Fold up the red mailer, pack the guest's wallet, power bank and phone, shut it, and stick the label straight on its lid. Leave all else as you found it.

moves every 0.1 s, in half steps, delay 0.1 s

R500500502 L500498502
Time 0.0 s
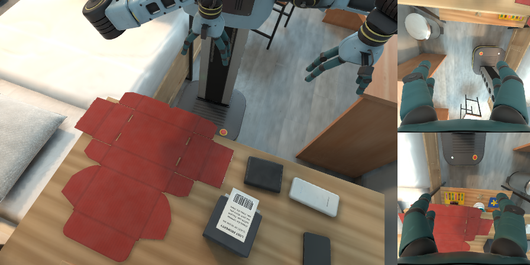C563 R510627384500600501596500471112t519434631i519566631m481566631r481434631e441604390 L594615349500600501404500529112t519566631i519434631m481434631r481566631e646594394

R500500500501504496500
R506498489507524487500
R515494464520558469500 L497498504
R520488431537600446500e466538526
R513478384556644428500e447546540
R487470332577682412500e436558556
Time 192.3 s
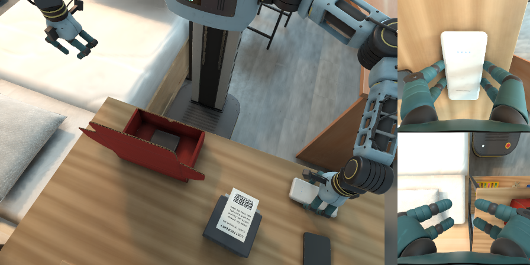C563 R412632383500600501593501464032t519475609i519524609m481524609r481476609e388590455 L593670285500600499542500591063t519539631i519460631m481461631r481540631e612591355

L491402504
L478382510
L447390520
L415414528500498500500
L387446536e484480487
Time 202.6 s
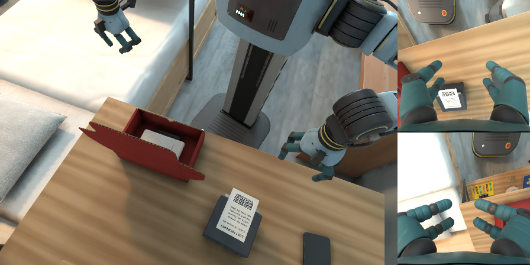C563 R443632391500600501581501441032t519475609i519524609m481524609r481476609e439591466 L570634299499600500580500441077t519547631i519454631m481454631r481546631e642585320

hold
hold
hold
hold
hold
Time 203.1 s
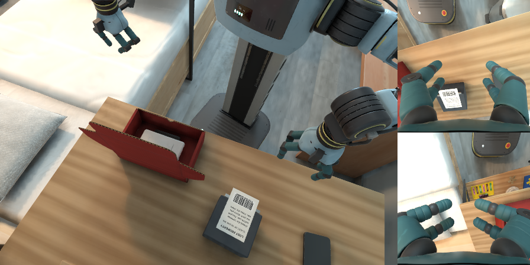C563 R443632391500600501581501442032t519475609i519524609m481524609r481476609e438591466 L570633299499600500581500441077t519547631i519454631m481454631r481546631e642585321

L500500498t500501500i500498500m500498500r500502500
L506506479500496500500t500508500i500492500m500491500r500508500
L513514454500490500500
L521522425500486500500
L525528405500482500500
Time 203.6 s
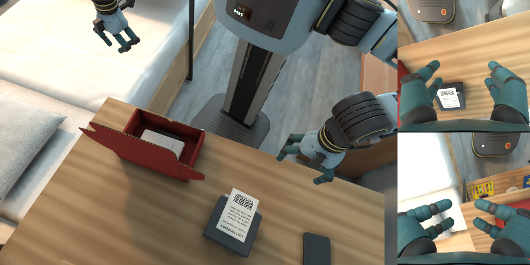C563 R443632391500600501581501442032t519475609i519524609m481524609r481476609e438591466 L570634296499600500582500442088t519553631i519449632m481448632r481552632e642585321

L528534393498480500500
L529538388498478500500
L529542386496478499500
L530544384496478499500
L531546386496478499500
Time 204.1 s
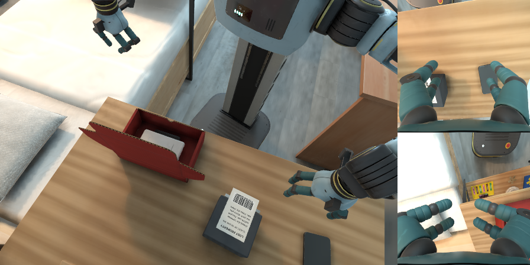C563 R443632391500600501581501442032t519475609i519524609m481524609r481476609e438591466 L575641275500600501589501454092t519555631i519446631m481445632r481554632e638586318

L531548388496478501500
L531546386496478501500e439502467
L532542384496478499500
L530534394496480499500
L524528411496482499500
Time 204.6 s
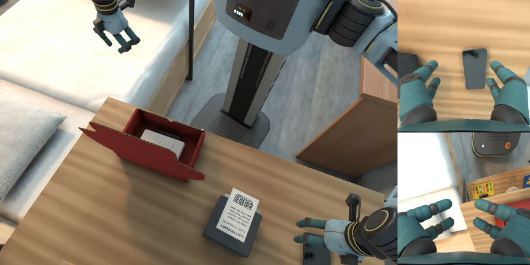C563 R443632391500600501581501442032t519475609i519524609m481524609r481476609e438591466 L581651252499600501595501468092t519555631i519446631m481445632r481554632e627587312

L516518442
hold
hold
hold
hold
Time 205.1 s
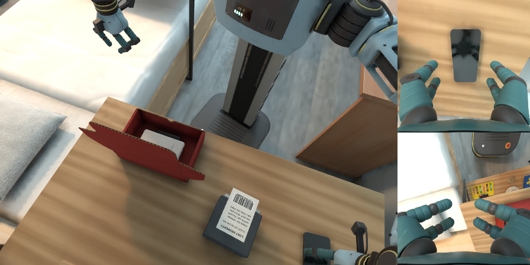C563 R443632391500600501581501442032t519475609i519524609m481524609r481476609e438591466 L585655240500600500597500476092t519555631i519446631m481445632r481554632e618589308

hold
L502532498498498500500
L504564499
L507580497500498500500
L508576500500498500500
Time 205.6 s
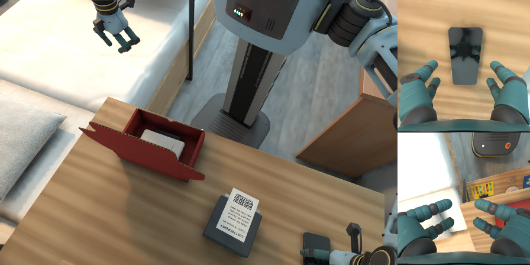C563 R443632391500600501581501442032t519475609i519524609m481524609r481476609e438591466 L585661240500600499597500476092t519555631i519446631m481445632r481554632e617590308

L506562501
L504550503
L504532503
hold
Li500499500
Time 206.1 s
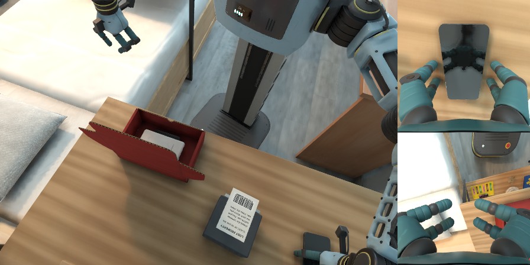C563 R443632391500600501581501442032t519475609i519524609m481524609r481476609e438591466 L586671240500600499597500477093t519555631i519446631m481445631r481554631e614596307

hold
Lm500501500
hold
Lt500488500i500511500m500511500r500489500
hold
Lt500488500i500512500m500511500r500488500
Lt500494500i500511500m500511500r500490500
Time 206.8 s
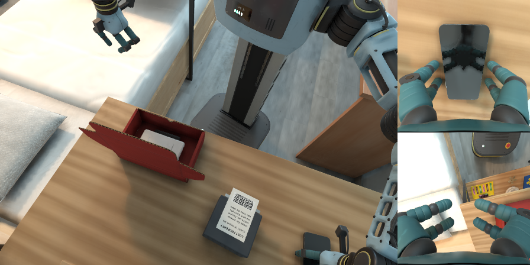C563 R442632391500600501581500442032t519475609i519524609m481524609r481476609e438591466 L586671240500600499597500477081t519547631i519450631m481450631r481549631e614596307

Lt500494500i500506500m500505500r500495500
Li500506500m500506500r500495500
Li500506500m500506500r500495500
hold
Lt500495501i500508501m500507501r500493501
Lt500485499i500521499m500521499r500479499
Lt500481498i500528497m500528497r500473497
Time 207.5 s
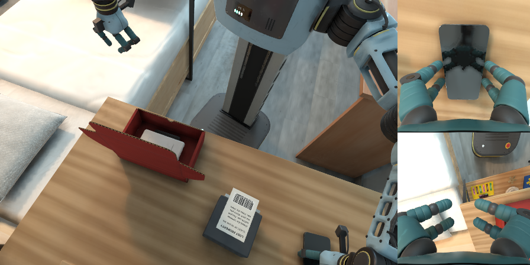C563 R442632391500600501581500442032t519475609i519524609m481524609r481476609e438591466 L586671240500600499597500477071t519543631i519456631m481456631r481543631e614596307

hold
Lt500486499i500523498m500522498r500478498
Lt500489500i500519499m500518499r500483499
Lt500491500i500516499m500515499r500486499
Lt500492500i500514500m500513500r500488500
Lt500493500i500513500m500512500r500489500
Li500512500m500511500r500490500
hold
L502506500m500512500
L502498500
L502478500
L500450500t500492500i500514500m500513500r500488500
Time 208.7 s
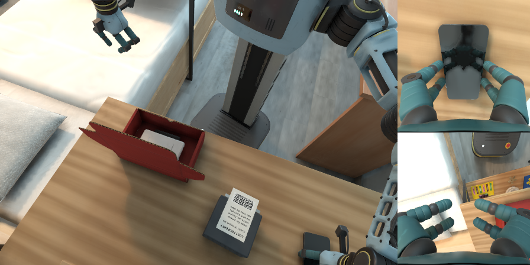C563 R442632391500600501581501442032t519475609i519524609m481524609r481476609e438591466 L586671240500600499597500477068t519541631i519457631m481457631r481541631e614596307

L497416504t500491499i500515499m500515499r500486499e518460504
L496388511500502500500t500490499i500517499m500516499r500485499e522454504
L483382531500512500500t500489500m500517499r500484499e531452508
L466392556500524500500m500516499e540458512
L444418583500536500500t500490500i500516499r500485499e545470517
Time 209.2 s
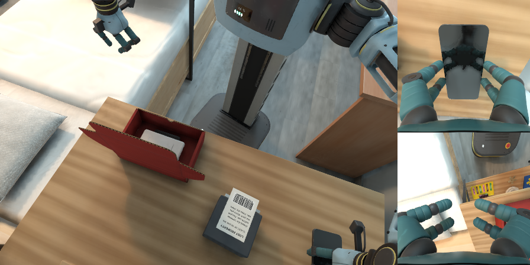C563 R443632391500600501581501442032t519475609i519524609m481524609r481476609e438591466 L584654242500600499597500474068t519541631i519457631m481457631r481541631e619589308

L430444602502546500500m500515499e538476516
L422468615502552500500t500489499i500517499m500516499r500484499
L420482621502554500500
L420492621502554500500
L418494620502554500500
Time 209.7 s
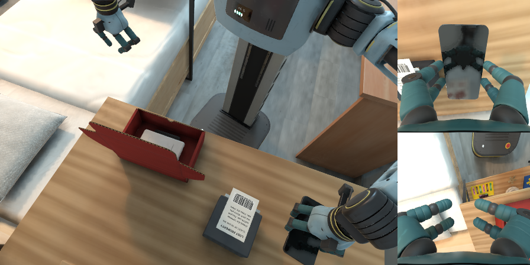C563 R443632391500600501581501442032t519475609i519524609m481524609r481476609e438591466 L570645262500600498583499445068t519541631i519457631m481457631r481541631e627585312

L417494620502556500500
L416488622502556500500
L416486622502556500500t500490499i500516499r500485499e466488487
L416490622502556500500e458482485
L415496619502554500500
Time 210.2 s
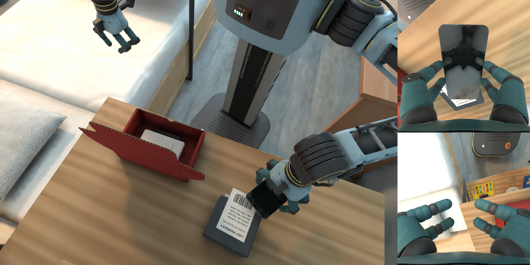C563 R443632391500600501581501442032t519475609i519524609m481524609r481476609e438591466 L553643285500600498557499418068t519541631i519457631m481457631r481541631e625584311

L411500617502554500500
L402500609502554500500t500491500i500515499m500515499r500486499
L391500594502552500500m500514499r500487499
L382500578502548500500e376490485
L375498562502544500500i500516499m500515499r500486499
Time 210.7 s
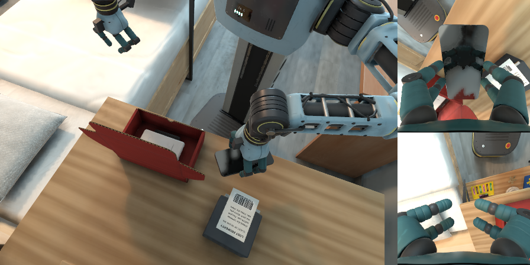C563 R443632391500600501581501442032t519475609i519524609m481524609r481476609e438591466 L534643305500600499523499403068t519541631i519457631m481457631r481541631e611581307

L371500551502542500500
L365502542502540502500t500489499i500517499m500516499r500485499
L361506539502540502500
L359508539500540502500e358510536
L359506539500540502500e361510549
